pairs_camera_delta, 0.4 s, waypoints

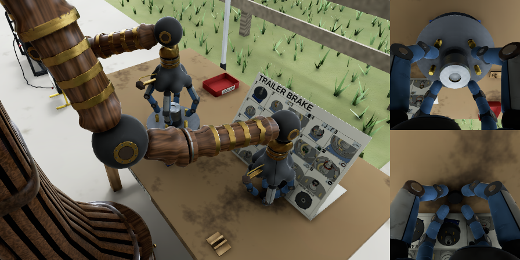R 227 200 941, -1 75 66, 16 -66 74, 44, tips 0 -32 179, 31 0 179, 0 32 179, -31 0 179. L -77 -69 1022, -1 75 67, -99 -11 11, 89, tips 0 54 179, 54 0 179, 0 -55 179, -54 0 179. Base. Camera 797, 0 -75 -66

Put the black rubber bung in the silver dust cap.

R: position x=+0 y=+0 z=+0 grip=-1 index index_x=+0 index_y=+0 index_z=+0 middle middle_x=+0 middle_y=+0 middle_z=+0 ring ring_x=+0 ring_y=+0 ring_z=+0 | L: position x=-1 y=-10 z=-9 grip=+1 thumb thumb_x=+0 thumb_y=+0 thumb_z=+0 index index_x=+0 index_y=+0 index_z=+0 middle middle_x=+0 middle_y=-1 middle_z=+0 ring ring_x=-1 ring_y=+0 ring_z=+0 | base forward=+0 left=+0 turn_left=+0.0
